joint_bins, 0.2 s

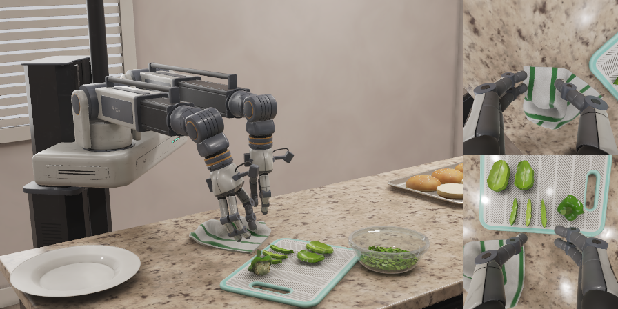R joints 43 91 123 13 -73 54, 538 -553 994, 37 -5 -93, -16 -99 -1, 43, tips 0 -30 146, 12 29 146, -12 30 146. L joints -46 91 270 0 -91 159, 527 -328 978, 0 1 -100, 39 -92 -1, 43, tips 0 31 145, 12 -29 146, -12 -29 146. Torso joints 700. Camera 857 -1912 1503, -24 94 -24, 97 24 -3

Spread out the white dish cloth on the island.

109 129 131 104 99 155 89 128 128 128 128 128 128 128 128 128 128 128 128 128 128 128 87 128 128 128 128 128 128 128 128 128 128
